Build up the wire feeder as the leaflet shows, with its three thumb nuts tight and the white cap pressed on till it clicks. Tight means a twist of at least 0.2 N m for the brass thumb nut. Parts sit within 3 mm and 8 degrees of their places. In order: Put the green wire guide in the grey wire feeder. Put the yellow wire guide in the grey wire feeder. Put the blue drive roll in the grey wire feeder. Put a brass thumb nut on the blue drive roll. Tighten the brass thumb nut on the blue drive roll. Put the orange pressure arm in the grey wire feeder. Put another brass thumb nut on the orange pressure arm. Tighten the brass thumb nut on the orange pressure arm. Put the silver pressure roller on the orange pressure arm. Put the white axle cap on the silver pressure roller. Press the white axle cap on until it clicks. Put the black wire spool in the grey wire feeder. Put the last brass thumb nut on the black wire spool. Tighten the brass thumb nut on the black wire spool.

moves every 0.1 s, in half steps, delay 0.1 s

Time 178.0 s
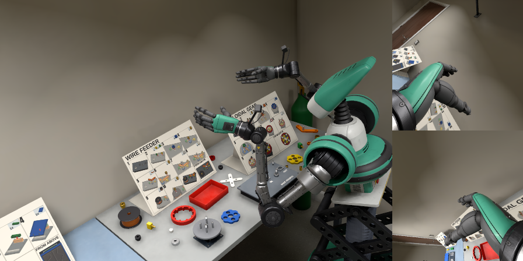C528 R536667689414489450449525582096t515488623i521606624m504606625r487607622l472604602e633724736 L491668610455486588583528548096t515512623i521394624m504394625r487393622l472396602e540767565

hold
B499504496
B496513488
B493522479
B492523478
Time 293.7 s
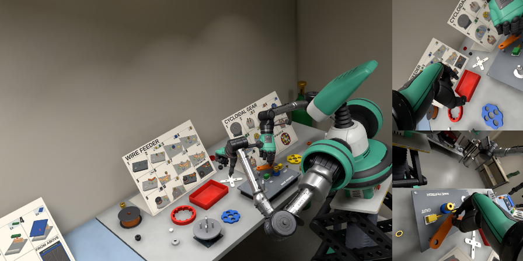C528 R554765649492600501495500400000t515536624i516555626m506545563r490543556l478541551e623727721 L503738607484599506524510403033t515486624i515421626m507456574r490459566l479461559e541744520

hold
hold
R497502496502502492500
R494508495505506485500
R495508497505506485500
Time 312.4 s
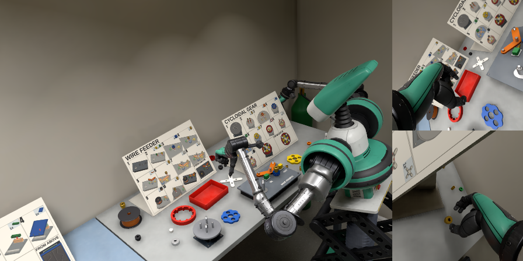C528 R584773775501600500400501507038t515520624i524573625m506573625r490540566l478539559e676724728 L503738607484599506524510403033t515486624i515421626m507456574r490459566l479461559e541744520

hold
hold
R500518500
R500536500
R500542500
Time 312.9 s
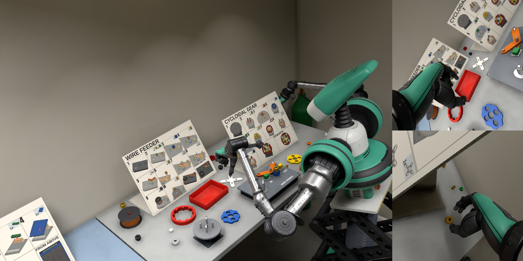C528 R584777775501600500400501507038t515520624i524573625m506573625r490540566l478539559e676725728 L503738607484599506524510403033t515486624i515421626m507456574r490459566l479461559e541744520

R500536500t500503500i500497500m500497500
R500530500t500508500i500491500m500491500
R500526500t500503500i500497500m500497500
R500516500t501511498i499494499m500495498r500500499l501500499
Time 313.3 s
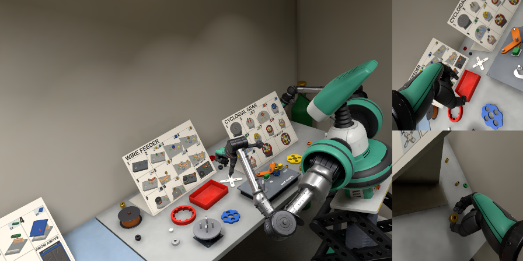C528 R584783775501600500400501507027t515526624i524567626m506567626r490540566l478539559e676726728 L503738607484599506524510403033t515486624i515421626m507456574r490459566l479461559e541744520

Rt500501500i500497500m500497500r500500501l501500500
Ri500495500m500496500r500500501
Rt499495501i500501500m500497501
Rt500509498i499495499m500496499r500500499
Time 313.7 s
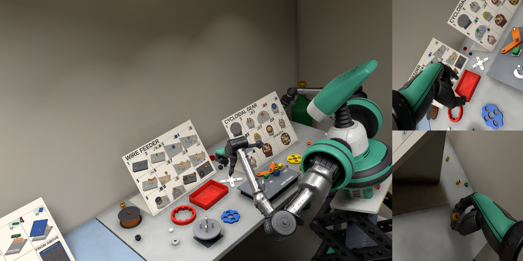C528 R584784775501600500400501507022t515527624i524564625m506564625r490540566l479539559e676727728 L503738607484599506524510403033t515486624i515421626m507456574r490459566l479461559e541744520

Rt502527491i498487496m500489495r500500497l500501498
Rt505539482i497480492m499483491l500500497
Ri497480492m499482491r500500497l501500497
R500494500t504535484r500500497l501501498
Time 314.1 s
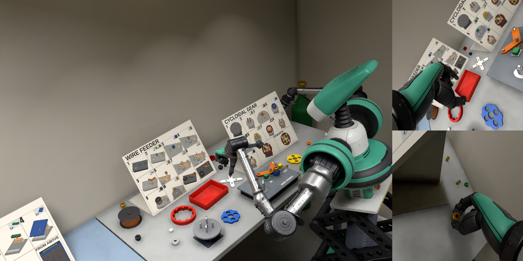C528 R584784775501600500400501507016t515532623i523563625m506562624r490540563l479539557e676727728 L503738607484599506524510403033t515486624i515421626m507456574r490459566l479461559e541744520

R502472501t504532485r500500497l501501498
R504448502500498500500t504530487i498482493m499485493r500500497l500500498
R514432507499492502500t503526490i498486495m499488495r500500497l500500498
R525428512500486504500t502522492i498488496m500490496l500500498e507480499
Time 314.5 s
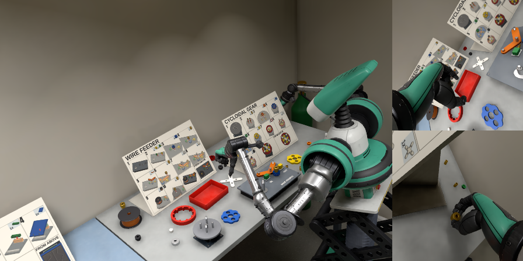C528 R585776775500600500400500504016t515532624i524562625m505562624r490540560l479540554e676725728 L503738607484599506524510403033t515486624i515421626m507456574r490459566l479461559e541744520

R537428520499480506500t502519493i498489496r500501497l500501498
R541428525499478506500t502517495i498489497m500491497l500501498
R543432526497476505500t502516495i498490497m500492497
R541430525499476506500t502515495i498491497r499501499l500501499
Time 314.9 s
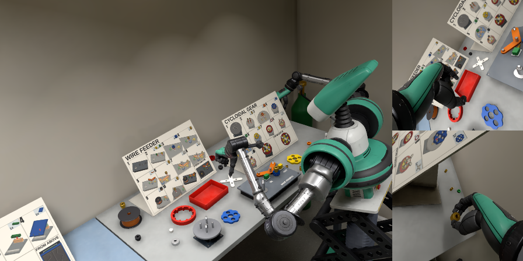C528 R593761780496600499401496489017t515530624i524562625m506562625r491541557l479541552e677722728 L503738607484599506524510403033t515486624i515421626m507456574r490459566l479461559e542744520

R542430523499476506500t502515495m500493497
R544430519500474504500t502516495r499502499
R543432503502466505500t502520494i498490497m499491496
R538434485505458504500t503522493i498489496m499490496
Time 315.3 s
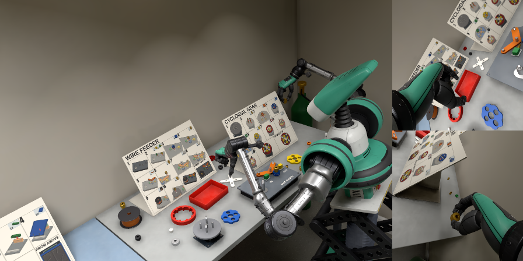C528 R602746784491600498405491469017t515530624i524562625m506562625r490542556l478542551e672719729 L503738607484599506524510403033t515486624i515421626m507456574r490459566l479461559e542744520

R526450457507454504500t503522492i498488496
R511472432511454501500
R500490418512456499500t502521493
R493502414510460498500t502520493e535502493
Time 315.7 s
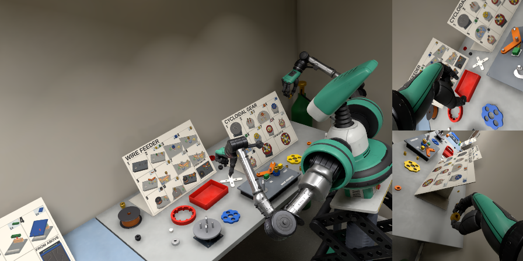C528 R605739772489599502420493440016t515531624i524562625m506562625r490543556l478542551e676718728 L503738607484599506524510403033t515486624i515421626m507456574r490459566l479461559e541744520

R490506412508462497500e531500491
R490508412509462495500t502519494i498489496m500492496e527502491
R490508412509462495500t502518494i499490496e519502494
R490508412509462495500t502517495i499490497
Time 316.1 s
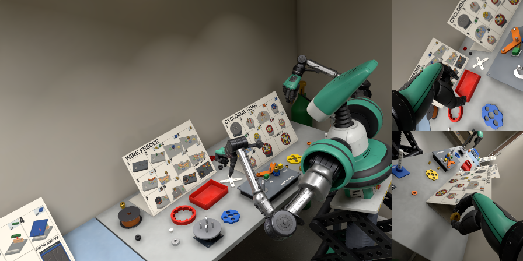C528 R603740754490599507440500420017t515531624i524562625m506562625r490543556l478542551e682718726 L503738607484599506524510403033t515486624i515421626m507456574r490459566l479461559e541744520

R487508413509464495500m500493497
R487508413509464495500t502519494i498490497m500492497
R490508412509462495500
R490508412507462495500t502518494m500493497
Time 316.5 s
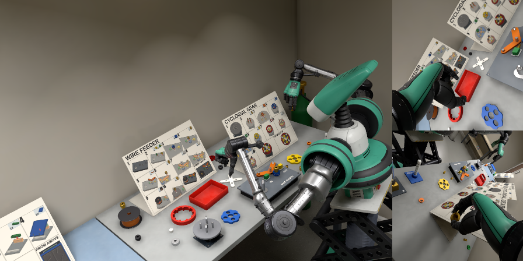C528 R601742737491599512464508407017t515530624i524562625m506562625r490543556l478542551e683719726 L503738607484599506524510403033t515486624i515421626m507456574r490459566l479461559e541744520

R486508415505464494500t502517495i498491497
R481508417505464494500t502516495
R475508419504464493500e461492512
R470508421500464491500
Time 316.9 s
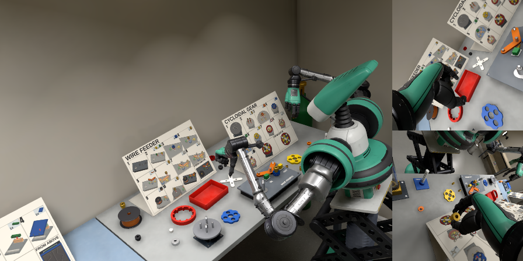C528 R598744719492599514490513401017t515530624i524562625m507562625r490543556l478542551e678718727 L503738607484599506524510403033t515486624i515421626m507456574r490459566l479461559e541744520

R464508424498464490500
R457510428495466491500
R452512430493466492500
R450512433490466493500e413496504
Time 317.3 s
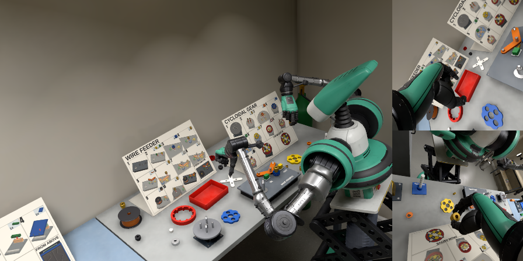C528 R589746704495599510516510402017t515530624i524562625m507562625r490543556l478542551e663718730 L503738607484599506524510403033t515486624i515421626m507456574r490459566l479461559e541744520

R449512435490466493500
R448512434490468493500
R448516434492468494500
R449516437493466496500e409504482
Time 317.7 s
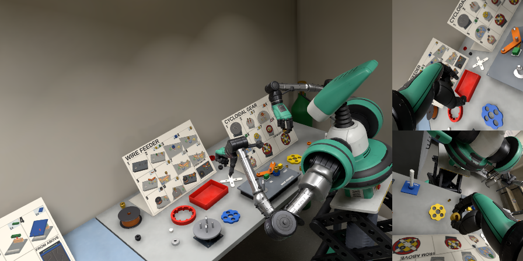C528 R579749689500600503539502408017t515530624i524562625m507562625r490543556l478542551e644718728 L503738607484599506524510403033t515486624i515421626m507456574r490459566l479461559e541744520

R449518437495464497500e416502476
R449520437496466498500e410504469
R451524436497464501500e417506464
R452528439499464502500e422508459
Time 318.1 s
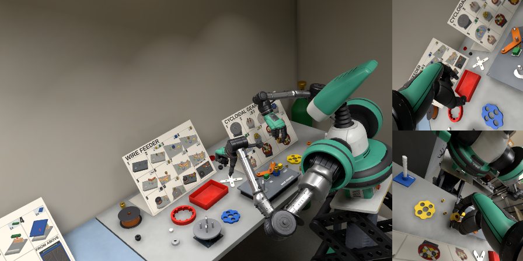C528 R568754676502600500562499421017t515530624i524562625m507562625r490543556l478542551e625719722 L503738607484599506524510403033t515486624i515421626m507456574r490459566l479461559e541744520

R455530442501466503500e425506457
R462538450502472501500
R476540468502482501500
R488538488
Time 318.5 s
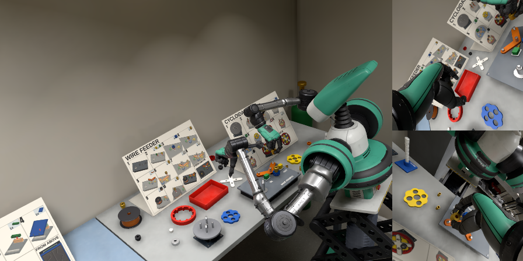C528 R560761666501600501576500436017t515530624i524562625m507562625r490543556l478542551e612722713 L503738607484599506524510403033t515486624i515421626m507456574r490459566l479461559e541744520

R499530497499498502500
R502516501
R500506500
hold
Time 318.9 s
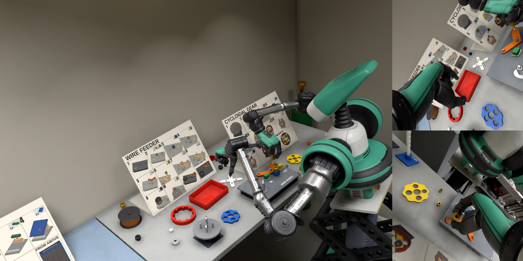C528 R560766665501600500577500436017t515530624i524562625m507562625r490543556l478542551e612724713 L503738607484599506524510403033t515486624i515421626m507456574r490459566l479461559e541744520

hold
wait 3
R503506499502500501500
R504512497504500502500
R502514496
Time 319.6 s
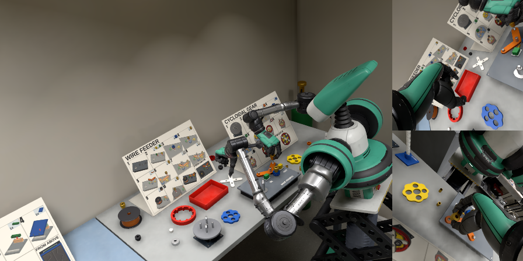C528 R560767665500600501577501436017t515530624i524562625m507562625r490543556l478542551e612724713 L503738607484599506524510403033t515486624i515421626m507456574r490459566l479461559e541744520

R501512498
hold
Rt503517495i498490497m499494498
R500500500
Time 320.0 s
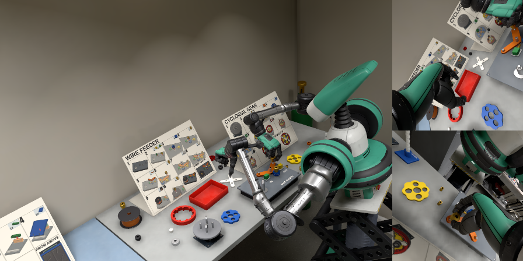C528 R560769665500600502577501436017t515530624i524562625m507562625r490543556l478542551e612725713 L503738607484599506524510403033t515486624i515421626m507456574r490459566l479461559e541744520

hold
hold
hold
R502506501t501515496
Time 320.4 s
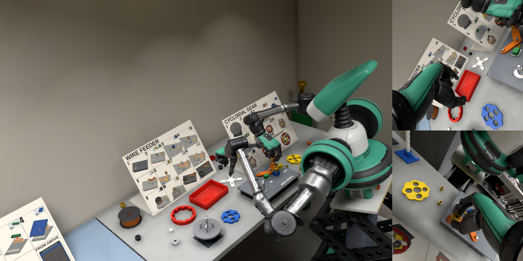C528 R560769665500600502577501436017t516531624i524562625m506562625r490543556l478542551e612725713 L503738607484599506524510403033t515486624i515421626m507456574r490459566l479461559e541744520

R502510501500508500500t501511497i499493498m500496499
R500508500498550499500t500504499i500498499m500499499e533502523
R500502500497594501500t500501500i500500501m500499500e567502544
R502500501497616501500i499500500
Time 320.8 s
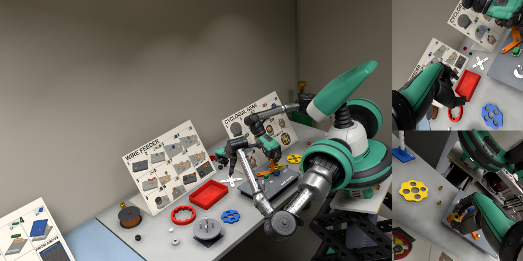C528 R560770665501600502560501420018t515529624i524563625m506562625r490543556l478542551e619726718 L503738607484599506524510403033t515486624i515421626m507456574r490459566l479461559e541744520

R502500501497622501500i500499500m500499500e600500551
R500500500499624502500
R500500500499622502500t502503499
R501498498499612502500t502504499e582472523
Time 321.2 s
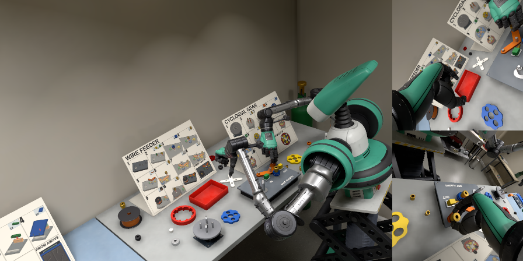C528 R560771665501600501477501403020t514528625i524563626m506563626r490543556l478542551e639725727 L503738607484599506524510403033t515486624i515421626m507456574r490459566l479461559e541744520

R501498498499602502500
R501498498499598502500t502505499i499498499m500498499
R501498498499596502500
R501498498501596503500m500497499
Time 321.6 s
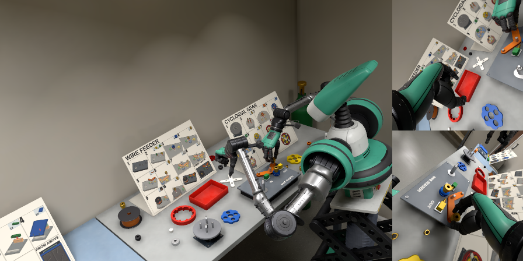C528 R560771665502600500417501444019t515529624i524563626m506563625r490543556l478542551e648719729 L503738607484599506524510403033t515486624i515421626m507456574r490459566l479461559e541744520

R501498498502598501500t501504499m500498499r500498507l501498506
R501498498502602501500t501507499i499496499m500496499r500498509l501498508
R499498497502610501500t501512497i499493498m500494497r500499505l501499504
R499498497502618501500t502516495i499491497m500491496r500501498l500501498
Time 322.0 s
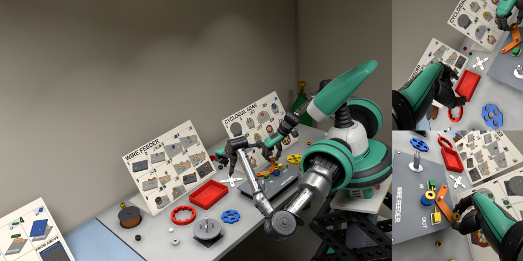C528 R560771665501600499401501512019t515530624i524563625m506563626r490541563l479540557e638717727 L503738607484599506524510403033t515486624i515421626m507456574r490459566l479461559e541744520

R498498499502622501500t502514496m500492497r500500497l500500498e381494452
R499498497503622499500t502512497i499493498m500493498r500500498l500500498e382464437
R499498497504622497500t501506499i499497500m500497499r500500501l501500500e392420420
R501498498505622498500t501500500i500501500m500500499l500500501e411394409
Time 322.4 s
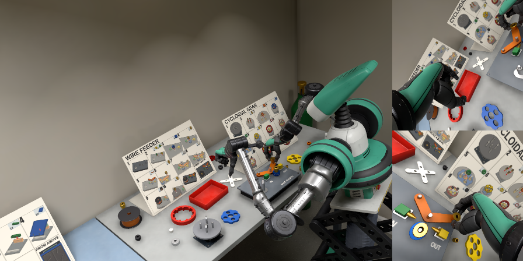C528 R560771665500600498445502584017t514531624i524562625m506563625r490541561l478540555e616710715 L503738607484599506524509403033t515486624i515421626m507456574r490459566l479461559e541744520

R500496500504562500500t500499500i500501500m500501500e459398433 Le502496496
R500496500503468499500t500498500i500502500m500501500r500500501l500500501e523434494
R502496501501402498500t500498500i500502500m500502500
R504498502500380500500t500497500i500503500m500503500
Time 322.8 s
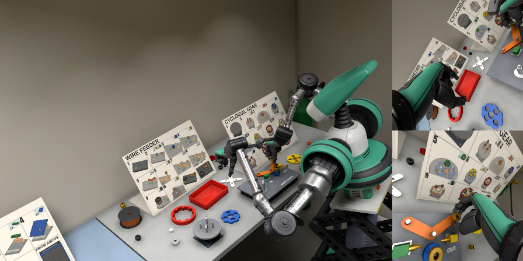C528 R560771665500600500461500592022t514529624i524564626m506566626r490541562l478540556e617696711 L503738607484599506524510403033t515486624i515421626m507456574r490459566l479461559e541743520

R502496501500378500500i500503500
R500498500500378500500r500500501l500500501e612526562
R500500500499384502500t501499500r500500502l500500502
R502498501499396502500e587522532
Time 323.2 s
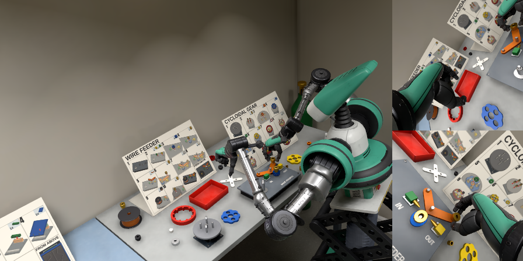C528 R560771665502600500404502529027t514526624i524568626m506568626r490541563l478540557e638701724 L503738607484599506524510403033t515486624i515421626m507456574r490459566l479461559e542743520

R502500501499404502500r500500502
R499498502499412502500l501500501
R499500502497418501500i500501500
R497498501498420499500r500499501l500499501
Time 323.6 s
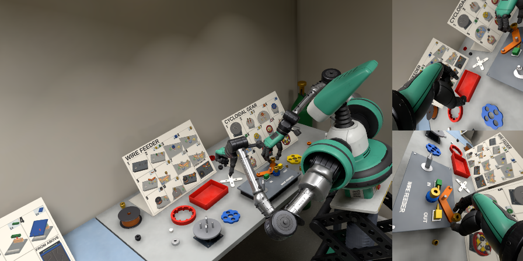C528 R561771665501600501407501462028t515526624i524568626m506568626r490541565l479540558e647704727 L503738607484599506524510403033t515486624i515421626m507456574r490459566l479461559e542743520

R497500501498418499500l500499501e487554509
R497500501498414499500e471584508
R501500503498406499500e455584500
R501500503500394500500
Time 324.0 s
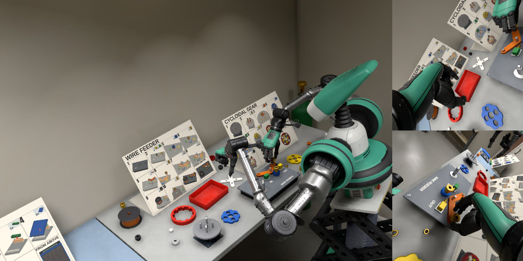C528 R560770665501600500445501416028t515526624i524569626m506568626r490540566l478539560e642718728 L503738607484599506524510403033t515486624i515421626m507456574r490459566l479461559e542743520

R500498500500382500500
R499500497499378497500e399516461
R499500497499376497500t500504500i500495500m500495500
R500500500501376498500t500505500i500494500m500494500e400498444
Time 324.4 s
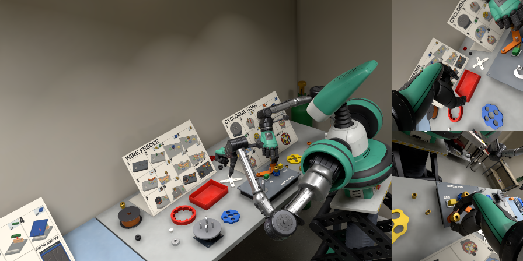C528 R560770665500600500526500403028t515526624i524569626m506568626r490540566l478539560e623723721 L503738607484599506524510403033t515486624i515421626m507456574r490459566l479461559e542743520

R500500500503392499500t500505500
R500498500503436499500t501507498i499497498m500498498
R501498498t501515495i499494497m500495496r500500497l501500497
Rt501518493i498492497m500494496
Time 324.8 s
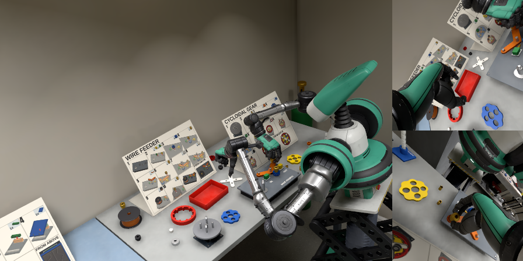C528 R560771665500600500577500436019t515529624i524563625m506563625r490540566l479539559e613723714 L503738607484599506524510403033t515486624i515421626m507456574r490459566l479461559e541743520

Rt502523492i498490497m500492497r500500497
R501498498501514498500t504533485i498485494m500487494r500500497l501500497
R503498499502558501500t504534485i498484494m499486494e540496528
R503498499502600501500i497483494m499485494r500500497
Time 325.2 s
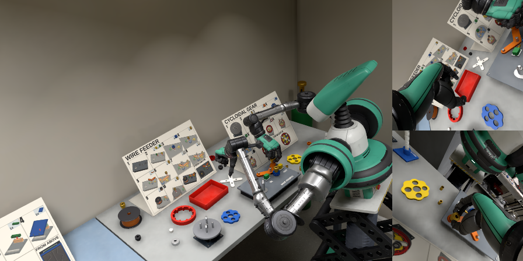C528 R560771665501600500571499430016t515531623i524562624m506562624r490540562l479539555e616723716 L503738607484599506524510403033t515486624i515421626m507456574r490459566l479461559e541743520

R503498499500620500500t503531487i497485495m499487495r500501497l500500498e594496553
R503498499500624500500t503529488i498487495m500489495l500500498
R501498498500624500500t502524491i499490497m500491497r500501497l500501498e602482541
R501498498499620502500t502519494i498492498m500493498
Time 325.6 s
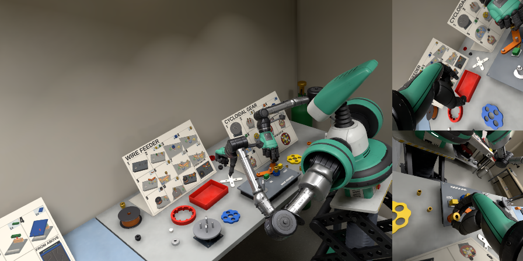C528 R560771665501600501495501400016t514531624i524561624m505561624r490541558l479539553e635721726 L503738607484599506524510403033t515486624i515421626m507456574r490459566l479461559e542743520

R501498498499608502500t502516495i498494498m500495498r500501498l500501499e575464519
R502498496499598502500t502512497i499495499m501496499l500501499e556452508
R502498496499592502500t502509498i499497499m501498499r499501499
R501498498499588502500m500497499r499502499l500501499
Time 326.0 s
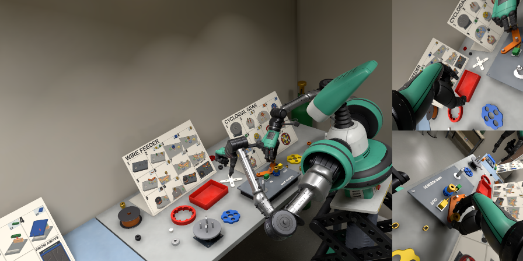C528 R560771665501600500428501431017t514530624i524562625m506562625r490541556l479541551e647713728 L503738607484599506524510403033t515486624i515421626m507456574r490459566l479461559e542743520

R501500498499584502500t503511497e501462494
R499500497500588500500i500496499l500501500
R499500497502594501500t503513496i499494498m500494498
R499498497502600501500t504516495i499493498m500493497
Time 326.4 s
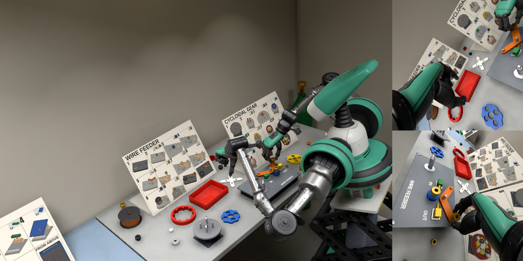C528 R560771665501600499401501487018t513530624i524563625m506563625r490543556l478542551e644708727 L503738607484599506524510403033t515486624i515421626m507456574r490459566l479461559e542743520

R499498497502608501500t504517495e407478468
R499500497500618500500t504518495i499492498m500492497
R498498499503622499500t504518494e382482442
R498498499503624499500t503513496i499494498m500494498e387482431
